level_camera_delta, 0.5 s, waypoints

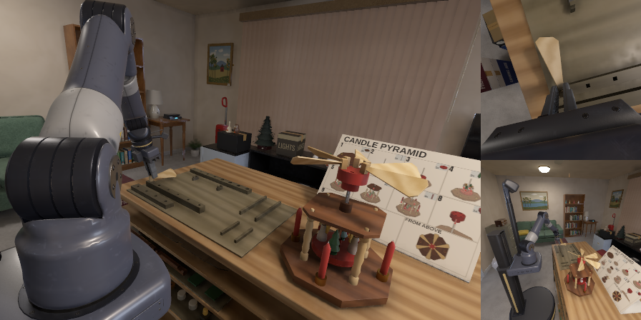R -314 353 871, 16 97 21, 79 0 -61, 11. Base. Camera 1287, 2 30 95, 100 -7 0

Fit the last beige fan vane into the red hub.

R505458494501501498498 B500500500
